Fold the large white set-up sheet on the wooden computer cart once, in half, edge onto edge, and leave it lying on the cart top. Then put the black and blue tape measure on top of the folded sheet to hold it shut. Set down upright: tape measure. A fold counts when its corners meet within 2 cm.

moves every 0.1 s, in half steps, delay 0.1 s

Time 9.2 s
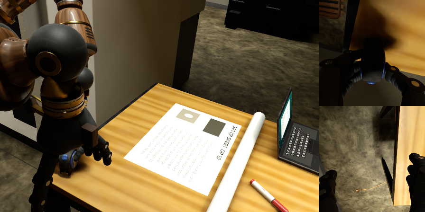C532 R470598342500600500547500588126t500425645i523574647m500574647r477574647e386561348 L445655416491588453598500482027t500524645i523479647m500479647r477479646e422540493

hold
hold
L502500501
L500504500
L498504499
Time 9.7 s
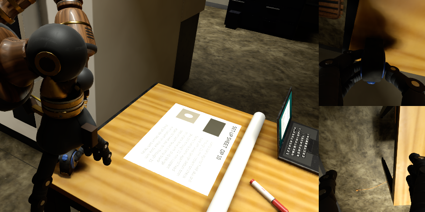C532 R470598342500600500547500588126t500425645i523574647m500574647r477574647e386561348 L445656416491588453598500482027t500524645i523479647m500479647r477479646e422540493

L498504499
L500504500
L500504500
L499504502
L500498500
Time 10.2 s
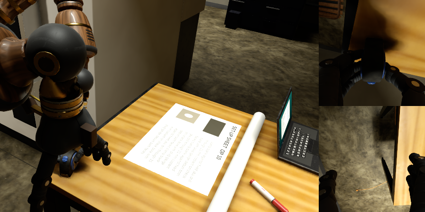C532 R469598342500600500547500588126t500425645i523574647m500574647r477574647e386561348 L445656416491588453598500482027t500524645i523479646m500479646r477480646e423540492

hold
hold
L497498501
hold
hold
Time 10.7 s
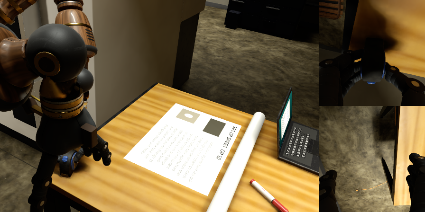C532 R470598342500600500547500588126t500425645i523574647m500574647r477574647e386561348 L445656416491588453598500482027t500524645i523479647m500479646r477479646e423540492

L500500500t500488496i500507498m500507498r500507498
Lt500497500i500502500m500502500r500502500
Lt500501500i500499500m500499500r500499500
Lt500502500i500497500m500497500r500497500
Lt500503500i500496500m500496500r500496500
Lt500505500i500494500m500494500r500494500
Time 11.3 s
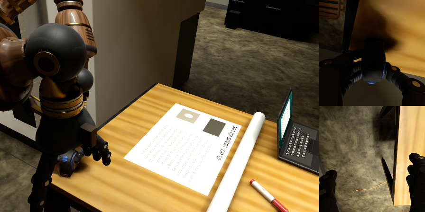C532 R469598342500600500547500588126t500425645i523574647m500574647r477574647e386561348 L445656416491588453598500482032t500527645i523477647m500477647r477477647e423540492

Lt500513500i500486500m500486500r500486500
Lt500520500i500480500m500480500r500480500
Lt500526500i500475500m500475500r500475500
Lt500523500i500478500m500478500r500477500
Lm500485499
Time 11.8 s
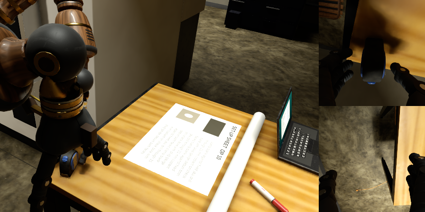C532 R469598342500600500547500588126t500425645i523574647m500574647r477574647e386561348 L445656416491588453598500482084t500551646i523450647m500450647r477450647e423540492

Lt500508499i500493499
hold
Lm500499500
hold
hold
hold
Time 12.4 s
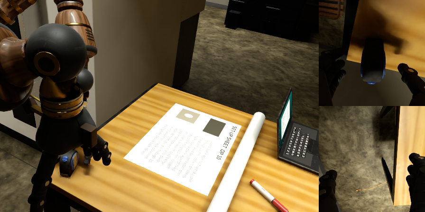C532 R470598342500600500547500588126t500425645i523574647m500574647r477574647e386561348 L445656416491588453598500482099t500559645i523443647m500442647r477443647e423540492

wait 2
R500492500e500494500 L500492500e500494500
R500482500e500484500 L500482500e500484500
R498474499e500472500 L498474499e500474500
R498466499e500468500 L497466501e500466500
R500456500e503468499 L497456501e499460502
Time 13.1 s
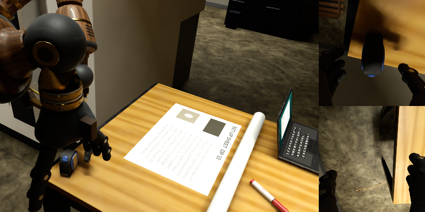C532 R469593342500600500547500588126t500425645i523574647m500574647r477574647e386556348 L445651416491588453598500482099t500559645i523443647m500442647r477443647e422535493

R499448502e505472498 L500448500e497454503
R499448502e505472498 L500448500e497454503
R500452500e503464499 L500452500e497456501
R500454500e500458500 L498454499e499456502
R498456499e500454500 L498456499e500456500
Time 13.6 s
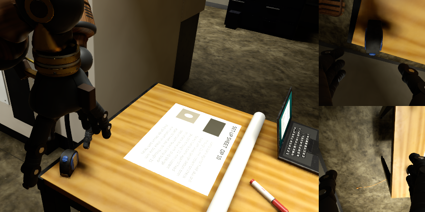C532 R470579342500600500547500588126t500425645i523574647m500574647r477574647e387546348 L445637416491588453598500482099t500559645i523443647m500442647r477443647e422522493

R500456500e500456500 L500456500e500458500
R500456500e500456500 L499456502e500458500
R500452500e500456500 L499452502e497456501
R500452500e500456500 L500452500e497454501
R500454500e500456500 L498454499e500456500
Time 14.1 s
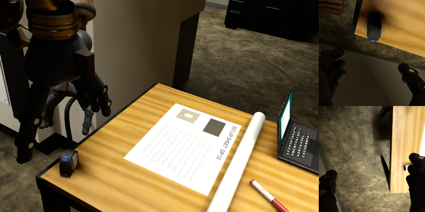C532 R470568342501600500547500588126t500425645i523574647m500574647r477574647e387536348 L445626416491588453598500482099t500559645i523443647m500442647r477443647e422512493

R500456500e500454500 L498456499e501456498
R500454500e500454500 L500454500e500456500
R500454500e500454500 L500456500e500456500
R500454500e500454500 L500456500e500456500
R500454500e500454500 L499456502e500456500
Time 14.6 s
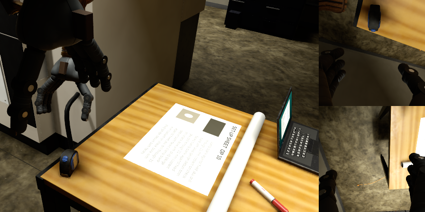C532 R470554342500600500547500588126t500425645i523574647m500574647r477574647e387521348 L445613416491588453598500482099t500559645i523443647m500442647r477443647e422497493

R500454500e500454500 L500454500e500456500
R500454500e500454500 L498454499e498456499
R498454499e500454500 L498454499e500456500
R498458499e497450501 L498458499e501458498
R500468500e494440504 L500466500e504462495
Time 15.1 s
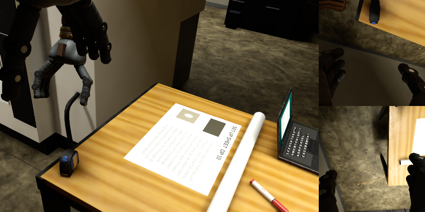C532 R469542342500600500547500588126t500425645i523574647m500574647r477574647e387508348 L445600416491588453598500482099t500559645i523443647m500442647r477443647e422485493

R500476500e494452504 L500478500e506472496
R499486502e497476501 L500488500e503486497
Re500494500
hold
hold
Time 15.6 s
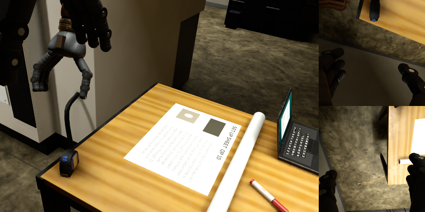C532 R470539342500600500547500588126t500425645i523574647m500574647r477574647e386502348 L445598416491588453598500482099t500559645i523443647m500442647r477443647e423481492

hold
hold
hold
L502496501
L508494501499502497500
L514490502496504494500
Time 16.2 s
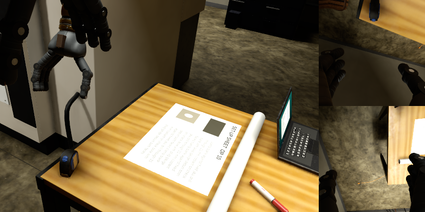C532 R469539342500600500547500588126t500425645i523574647m500574647r477574647e386502348 L446597416492588453598499481099t500559645i523443647m500442647r477443647e422481493

L520484504494504493500
L528480505495506491500
L534478508494508489500
L540474508493508486500
L544470510492508483500
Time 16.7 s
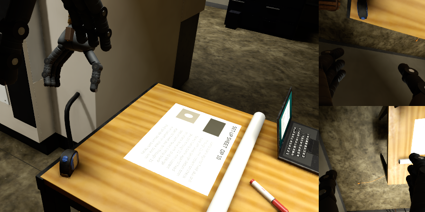C532 R469539342500600500547500588126t500425645i523574647m500574647r477574647e386501348 L454592418497585448596489476099t500559645i523443647m500442647r477443647e420484500

L548466514492510483500
L552464520491510481500
L556462526491510479500
L559462529492510477500
L561462535491510475500
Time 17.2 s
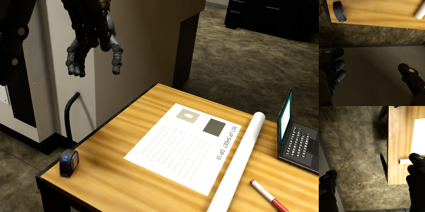C532 R469539342500600500547500588126t500425645i523574647m500574647r477574647e386502348 L468583423506581442591471469099t500559645i523443647m500442647r477442647e417490511

L562462539492510473500
L564462544494510474500
L564466549496510474500
L561472552496508472500
L559476555496508472500
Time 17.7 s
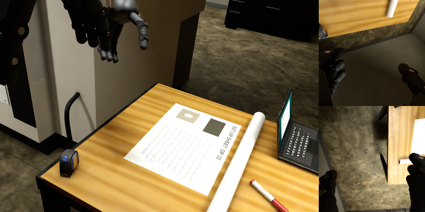C532 R469539342500600500547500588126t500425645i523574647m500574647r477574647e386501348 L486573435519574435577448463099t500559645i523443647m500442647r477442647e411504524

L558482559498508475500
L555488560499506476500
L553496559499504476500
L549506558500504478500
L546514554502506479500e498582504
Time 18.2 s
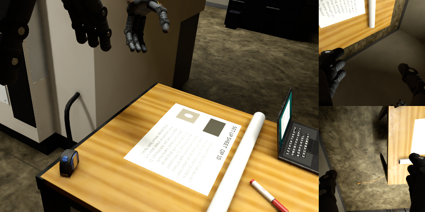C532 R469539342500600500547500588126t500425645i523574647m500574647r477574647e386501348 L502570453532566432559430459099t500559645i523443647m500442647r477442647e408529532

L547522553501504481500e500588500
L555530554500498480500
L562540554501492481500
L559550551503490484500
L554556542502492486500
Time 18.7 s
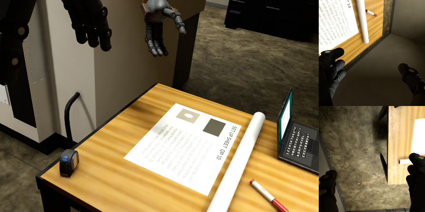C532 R469539342500600500547500588126t500425645i523574647m500574647r477574647e386501348 L516578466544561434547422459099t500559645i523443647m500442647r477442647e409548531

L547562533503494488500
L542568524504494491500
L535572515505494493500
L529574504507496494500
L524574495506498496500
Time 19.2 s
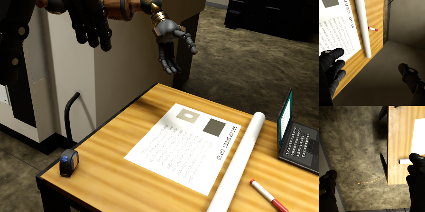C532 R470539342500600500547500588126t500425645i523574647m500574647r477574647e386501348 L529599473552559438541419458099t500559645i523443647m500442647r477442647e413571518

L520572489505500498500
L514568482504500500500
L511564474506502500500
L508562471506504500500
L504556469504504502500
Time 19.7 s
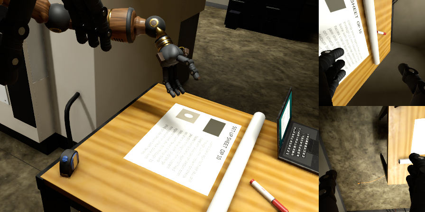C532 R470539342500600500547500588126t500425645i523574647m500574647r477574647e386501348 L533616468551561440540421454099t500559645i523443647m500442647r477442647e417580508

L502550468504504502500
L500542470504504502500
L499534471504504502500
L498530475
L498524480502502501500
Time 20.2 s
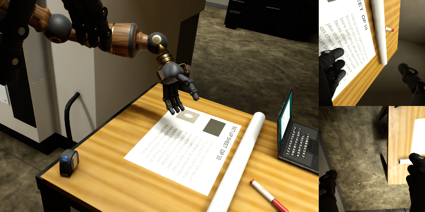C532 R470539342500600500547500588126t500425645i523574647m500574647r477574647e386501348 L533629460548564440539423450099t500559645i523443647m500442647r477442647e419586498

L498516484502502501500
L499508491502502501500
hold
L498500499
hold
hold
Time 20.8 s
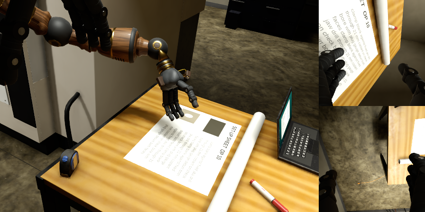C532 R469539342500600500547500588126t500425645i523574647m500574647r477574647e386501348 L533632457546565440539424449099t500559645i523443647m500442647r477442647e420587494

hold
L500502500
L500514500
L498528499
L498544499
L500554500
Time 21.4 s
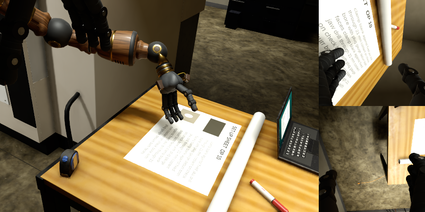C532 R469539342500600500547500588126t500425645i523574647m500574647r477574647e386501348 L533638457546565439539424449099t500559645i523443647m500442647r477442647e421588492

L500548500
L500538500
L500530500
L498526499
L497522501
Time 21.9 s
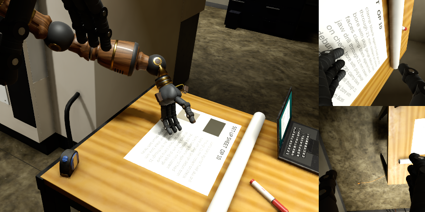C532 R470539342500600500547500588126t500425645i523574647m500574647r477574647e386501348 L533649457546565439539424449099t500559645i523443647m500442647r477442647e423589486

L500514500
L500506500
hold
hold
hold
hold
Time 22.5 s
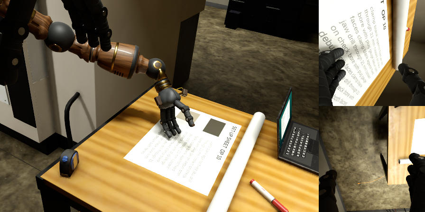C532 R469539342500600500547500588126t500425645i523574647m500574647r477574647e386501348 L533651457546565440539424449099t500559645i523443647m500442647r477442647e424589485

hold
L500504500
L500508500
L500510500
L500510500
L500510500
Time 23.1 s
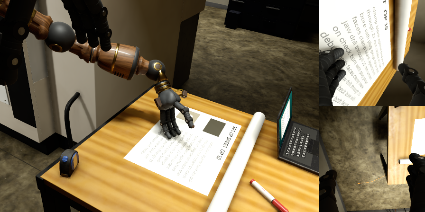C532 R470539342500600500547500588126t500425645i523574647m500574647r477574647e386501348 L533654457546565439539424449099t500559645i523443647m500442647r477442647e425588483

L498510499
L498512499
L500498500
Li500498500r500497499
hold
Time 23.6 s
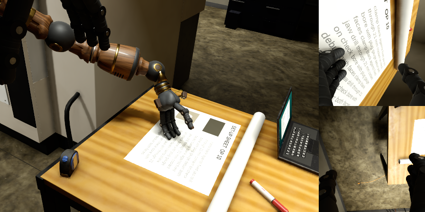C532 R469539342500600500547500588126t500425645i523574647m500574647r477574647e386501348 L533654457546565440539424448098t500559645i523443647m500443647r477443647e425588483

hold
Lr500499500
hold
hold
L498502499
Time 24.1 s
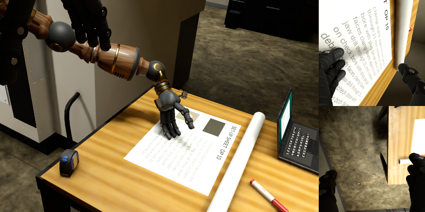C532 R469539342500600500547500588126t500425645i523574647m500574647r477574647e386501348 L533654457546565440539424448098t500559645i523443647m500443647r477442646e425588483

L493504501
L481504505
L465504507r500499500
L445502512r500498500
L430502516m500497500
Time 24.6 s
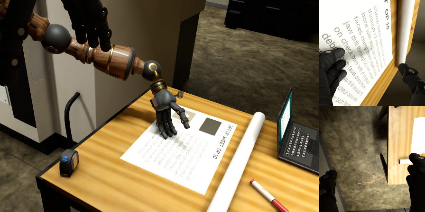C532 R469539342500600500547500588126t500425645i523574647m500574647r477574647e386501348 L526654459547565440539424448097t500559645i523444647m500444647r477444647e416593492

L424502516i500498500r500497500
L425502514
L425502514497502501500i500497500m500496499r500496500
L425504514r500496499
L425504514
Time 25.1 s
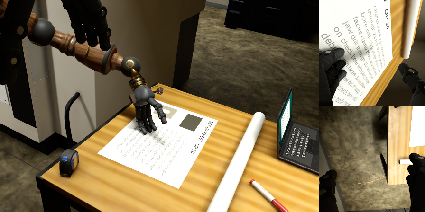C532 R469539342500600500547500588126t500425645i523574647m500574647r477574647e386501348 L506654463547565440539424448098t500559645i523443647m500444647r477444647e398593512

L425504514r500496499
L424502516m500496499
L424504516499502502500i500496499
L427504515m500496499r500496499
L429504513
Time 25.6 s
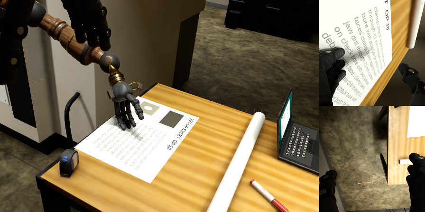C532 R469539342500600500547500588126t500425645i523574647m500574647r477574647e386501348 L486654467546565440539424448098t500559645i523443647m500443646r477443646e387580529

L441504510498502499500i500496499
L458504506m500496500r500495500
L479504504
Li500496499m500495500
hold
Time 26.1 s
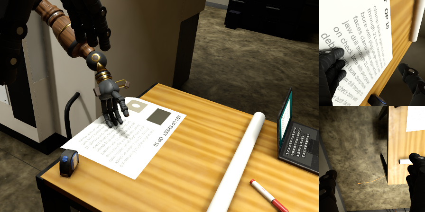C532 R469539342500600500547500588126t500425645i523574647m500574647r477574647e386501348 L477654468546565439538424448098t500559645i523443646m500443647r477444647e385570535

Li500495499r500494499
L497504501499502502500r500494499
L497506501499504502500
L497506503498506499500r500494499
L497506503498506499500
Li500496500m500494499r500493499
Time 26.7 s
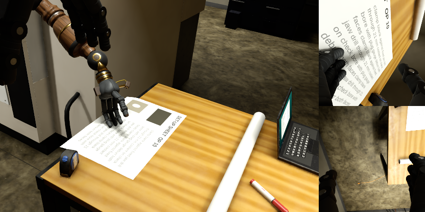C532 R469539342500600500547500588126t500425645i523574647m500574647r477574647e386501348 L477654469544565438537424447098t500559645i523443646m500443647r477443647e386570535

hold
Li500495500
hold
L499504502i500496500
L499490502r500493498
L499476502t500496500i500502500m500501500r500500499
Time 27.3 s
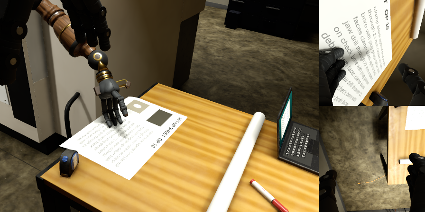C532 R469539342500600500547500588126t500425645i523574647m500574647r477574647e386501348 L477653469543565437537424446101t500559645i523441647m500440646r477440646e386568535

L503468499494510504500t500488500i500511500m500512500r500512500
L503466499489522511500r500514501
L497464503486526513500i500511500m500512500r500514501
L489462506482526516500i500512500m500513500r500513500
L479466513483522521500t500497500i500512500m500513500r500512500
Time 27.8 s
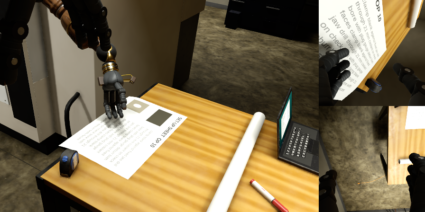C532 R469539342500600500547500588126t500425645i523574647m500574647r477574647e386501348 L476645469528562427535422448078t500548645i523453647m500453646r477454647e391563536

L468472519483520525500t500496500i500512500m500512500r500512500
L455484524486516529500t500493500i500512500m500512500r500512500
L441498527489512530500t500491500i500512500m500512500r500512500
L426512527492510529500t500489500i500505500m500505500r500505500
L413524526489506526500t500488500i500505500m500505500r500505500
